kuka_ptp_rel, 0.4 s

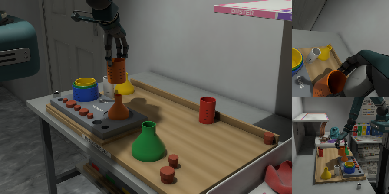R joints -26 40 119 -16 0, 518 242 209, -1 -1 -100, 90 44 -1, 54, tips 15 11 125, 21 80 125, 4 80 126. Torso joints 842. Base. Camera -62 -587 477, 61 71 -37, 76 -65 1

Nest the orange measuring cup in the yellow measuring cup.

PTP_REL {A1 -6.85, A2 1.45, A3 -3.08, A4 1.51, A5 -0.11}
GRIP(39.3)
